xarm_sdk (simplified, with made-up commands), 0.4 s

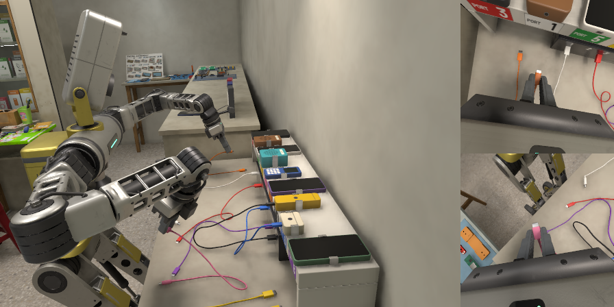R 278 -278 154, -40 30 -87, 60 80 0, 15. L 475 268 132, 40 -2 -92, -6 -100 0, 11. Base. Camera 393 -988 610, 7 93 -37, 99 -10 -6
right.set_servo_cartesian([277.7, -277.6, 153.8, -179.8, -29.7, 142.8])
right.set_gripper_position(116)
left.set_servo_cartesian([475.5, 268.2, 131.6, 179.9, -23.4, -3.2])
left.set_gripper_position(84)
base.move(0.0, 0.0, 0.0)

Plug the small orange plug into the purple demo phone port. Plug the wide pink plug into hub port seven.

right.set_servo_cartesian([280.4, -231.5, 172.3, -179.9, -29.7, 124.9])
right.set_gripper_position(0)
left.set_servo_cartesian([453.1, 264.2, 177.4, 179.9, -24.4, -9.7])
left.set_gripper_position(0)
